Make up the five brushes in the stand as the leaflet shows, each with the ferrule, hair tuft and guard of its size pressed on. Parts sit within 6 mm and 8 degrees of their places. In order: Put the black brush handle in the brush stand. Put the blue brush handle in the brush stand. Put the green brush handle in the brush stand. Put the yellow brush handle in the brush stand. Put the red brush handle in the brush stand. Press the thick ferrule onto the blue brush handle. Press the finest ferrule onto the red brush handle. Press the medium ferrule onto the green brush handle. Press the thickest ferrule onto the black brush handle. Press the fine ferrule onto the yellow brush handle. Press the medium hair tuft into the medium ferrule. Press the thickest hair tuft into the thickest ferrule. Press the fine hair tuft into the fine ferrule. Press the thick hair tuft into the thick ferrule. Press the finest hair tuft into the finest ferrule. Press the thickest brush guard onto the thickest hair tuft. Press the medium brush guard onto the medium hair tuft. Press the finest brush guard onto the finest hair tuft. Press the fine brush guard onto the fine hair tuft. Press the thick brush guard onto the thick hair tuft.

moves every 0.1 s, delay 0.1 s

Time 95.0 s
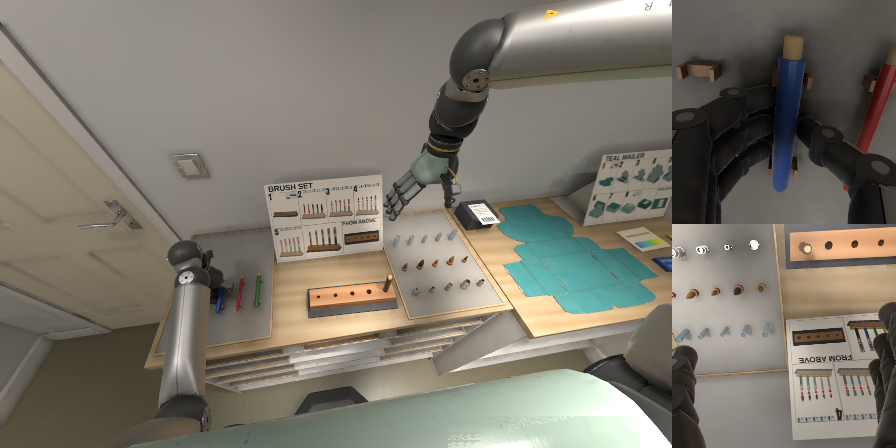C548 R551594349500600500401500486126t500425645i523574647m500574647r477574647e603502298 L402682333500600500599500515014t500517645i523485647m500485647r477485647e430637248 E492548

Lt500499500i500501500m500501500r500501500
Lt500494498i500502499m500502499r500502499
Lt500488495i500504498m500504498r500504498
Lt500485494i500506498m500506498r500506498
Li500506498m500506498r500506498
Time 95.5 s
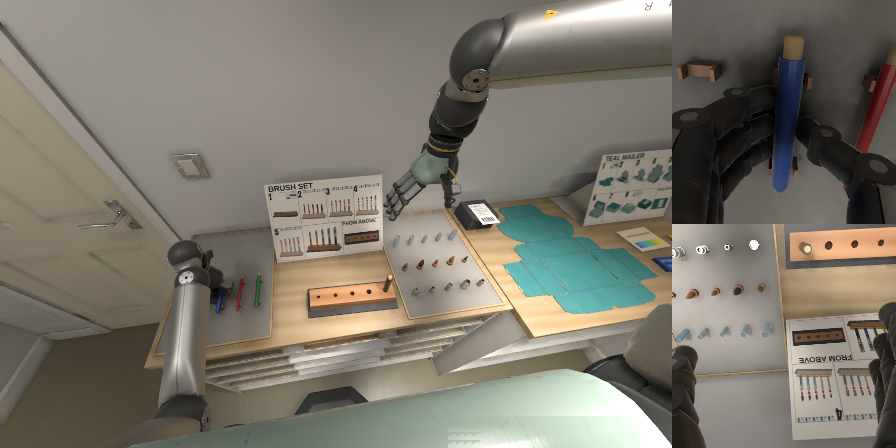C548 R551594349500600500401500486126t500425645i523574647m500574647r477574647e603502298 L402682333500600500599500515011t500516645i523487646m500487646r477487646e430637248 E492548

hold
Li500507498
Lr500507498
hold
L499497499
L499495499
L499495499
L499495499
hold
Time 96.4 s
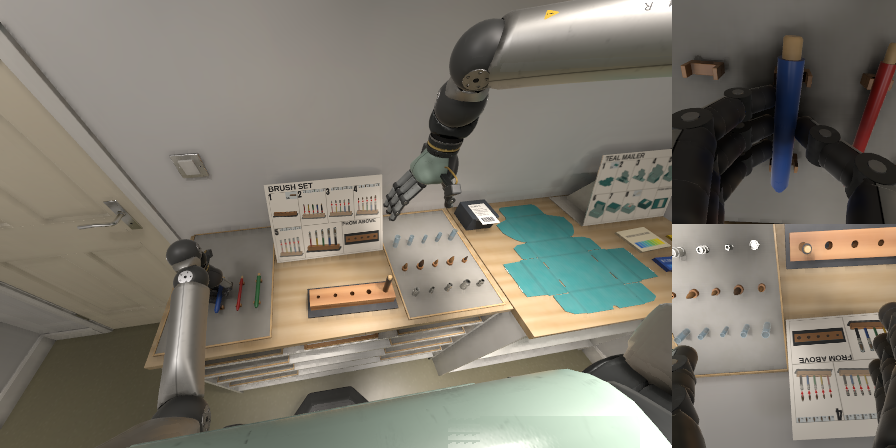C548 R551594349500600500401500486126t500425645i523574647m500574647r477574647e603502298 L402681333500600500599500515011t500515645i523487647m500487647r477487647e430637249 E492548

hold
hold
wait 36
Lt500488496i500507497r500507497
hold
hold
